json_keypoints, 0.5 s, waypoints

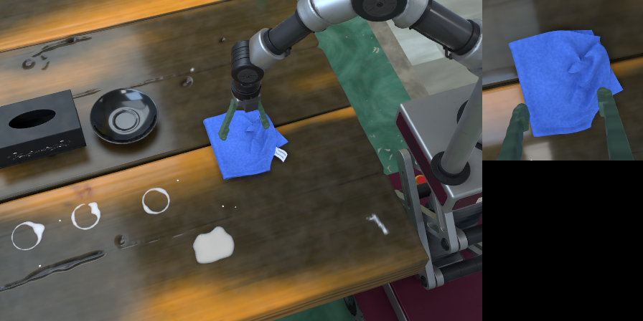R 266 539 841, 0 0 -100, 0 -100 0, 96. Camera -688 908 2354, 49 -19 -85, -32 -95 2
{"arm": {"points": [266.4, 539.1, 961.1, 266.1, 597.3, 841.2, 266.1, 481.3, 841.1]}}

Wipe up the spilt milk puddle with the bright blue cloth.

{"arm": {"points": [265.8, 539.4, 897.2, 265.7, 597.6, 777.3, 265.7, 481.6, 777.1]}}
